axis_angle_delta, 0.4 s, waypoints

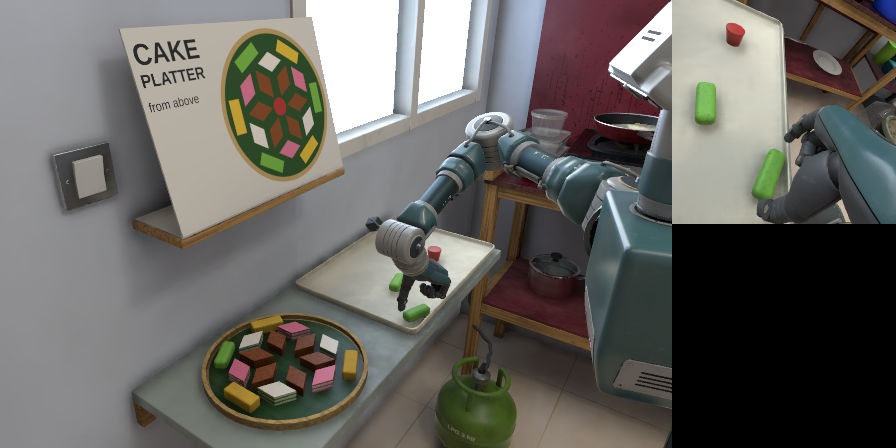R 389 -274 53, 14 -10 -99, -59 -81 0, 49, tips 15 3 124, 15 91 126, 6 43 74, -10 40 66, -21 39 60. Base. Camera 238 673 666, 31 -85 -42, -94 -34 1

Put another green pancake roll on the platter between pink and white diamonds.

position: 0.3 0.0 -2.8; rotation: -0.42 -0.91 -0.02 0.6; gripper: 5.0; thumb: 0.0 -0.1 0.0; index: 0.0 0.0 0.0; middle: 0.0 0.0 -0.1; ring: 0.0 0.0 -0.1; little: 0.0 0.0 0.0
base: 0.0 0.0 0.0
